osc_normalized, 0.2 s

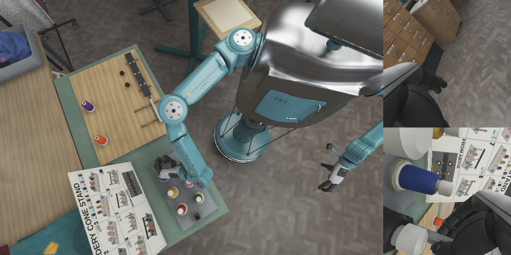R 444 -435 115, -58 -62 -53, 72 -69 2, 10, tips 15 33 124, 20 57 125, 4 58 125. L 294 325 -14, 0 0 -100, -100 0 0, 96, tips 15 12 123, 21 -106 124, 4 -106 125. Base. Camera 510 -258 928, -29 -11 -95, -28 96 -3

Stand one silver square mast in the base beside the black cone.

[0.000, -0.001, -0.033, 0.000, 0.000, 0.000, 1.00, 0.000, 0.000, 0.000, 0.000, 0.000, 0.000, 0.000, 0.000, 0.000, 0.000, 0.000, 0.000, 0.000, 0.000, 0.000, -1.00, 0.000, 0.000, 0.000, 0.000, 0.000, 0.000, 0.000, 0.000, 0.000, 0.000, 0.000, 0.000]
